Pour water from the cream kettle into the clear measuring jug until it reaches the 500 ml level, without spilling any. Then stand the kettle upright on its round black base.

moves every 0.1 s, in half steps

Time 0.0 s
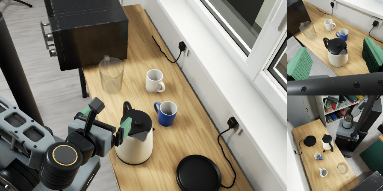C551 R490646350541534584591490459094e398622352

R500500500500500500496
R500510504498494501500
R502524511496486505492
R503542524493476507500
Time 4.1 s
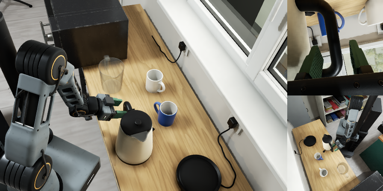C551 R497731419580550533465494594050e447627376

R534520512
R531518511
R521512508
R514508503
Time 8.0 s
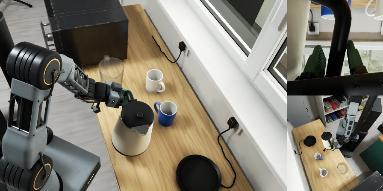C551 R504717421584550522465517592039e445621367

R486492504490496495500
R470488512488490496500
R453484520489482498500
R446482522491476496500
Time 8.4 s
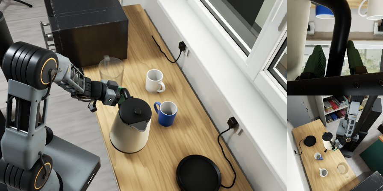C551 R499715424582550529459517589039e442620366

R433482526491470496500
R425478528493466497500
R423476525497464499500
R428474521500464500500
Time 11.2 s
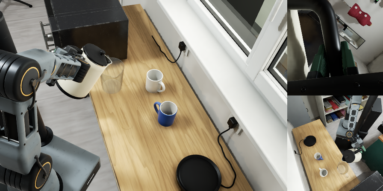C551 R432689453448537577428432483023e438615354

R486498530496482519500
R490504525497486514500
R493508519498488508500
R494506513499492506500
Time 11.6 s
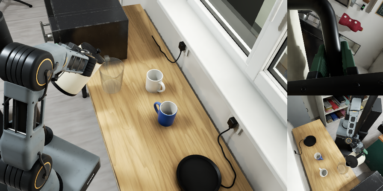C551 R429691459433531568442422478023e442620365

R499500506
R500494500501500497500
hold
R501492497505500497500
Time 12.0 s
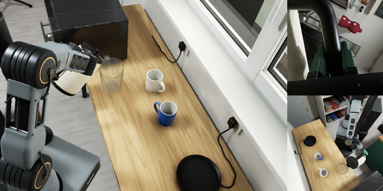C551 R428692460432531566443421478023e442621367

R501494497508500497500
R502494496508500497500
hold
R501492497503500498500
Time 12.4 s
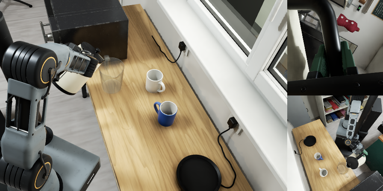C551 R429692460432528568443422475023e443621367

R501492497
hold
R501494497503500498500
R501492497
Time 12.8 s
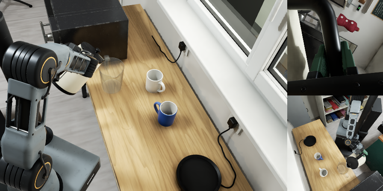C551 R429692460432527568444422474023e443621367

hold
R502492496502500496500
hold
hold
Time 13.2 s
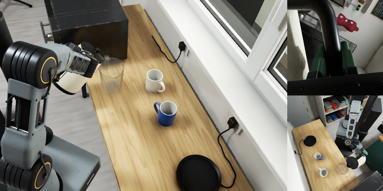C551 R429692460432527568443422474023e443621367

hold
hold
R511488502499500506500
R521482508493502511500
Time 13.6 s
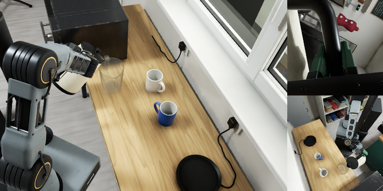C551 R429691460431526568445420475023e443621368

R529478508491502513500
R528476506493502511500
R522480505494504509500
R515486505496504505500
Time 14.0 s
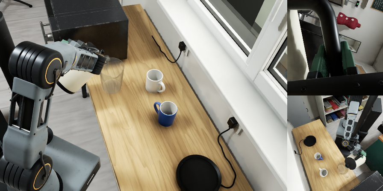C551 R435688462430524567453413483023e446622369

R508488502499502503500
R507490500499500503500
R506490498498500504500
R504488500499500506500
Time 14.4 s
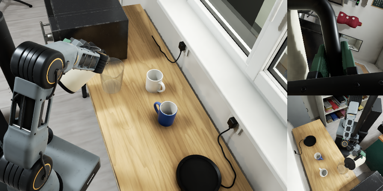C551 R436688463430523567456412485023e446623369

R504486500500500504500
R507486500499500503500
R507486500498500504500
R504486500499500506500
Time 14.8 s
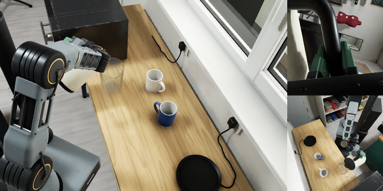C551 R438686464429522567459410486023e447623369

R504488500
R504488500499500503500
R506486498498500504500
R506486498499500506500
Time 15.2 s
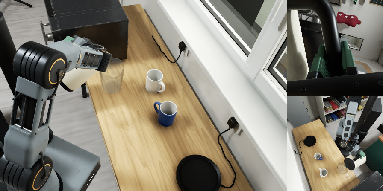C551 R439685464428521566462408487023e447623370

R504488500500500504500
R503490498499500503500
hold
R501490497
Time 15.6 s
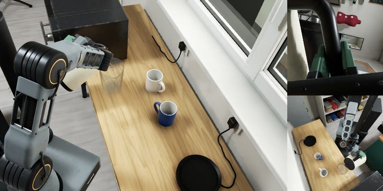C551 R439684464428520566464408488023e448623370

hold
hold
R501494497
hold
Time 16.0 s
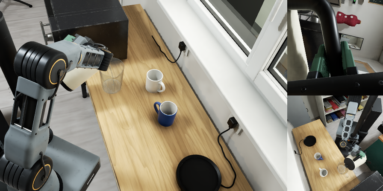C551 R439684465428520566464408488023e448623370

R501492497499500503500
R500492496
hold
hold
